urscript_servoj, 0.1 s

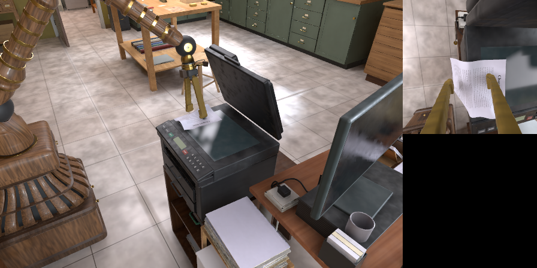R joints 22 36 93 -14 46 -17, 867 -402 846, 1 -20 -98, 8 -98 20, 109. Camera 311 -1480 1585, 38 71 -59, 87 -49 -3
servoj([0.3823, 0.6335, 1.6270, -0.2497, 0.8088, -0.2942])
rq_move(56)

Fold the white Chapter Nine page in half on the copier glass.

servoj([0.3943, 0.6369, 1.6302, -0.2064, 0.8038, -0.3857])
rq_move(58)
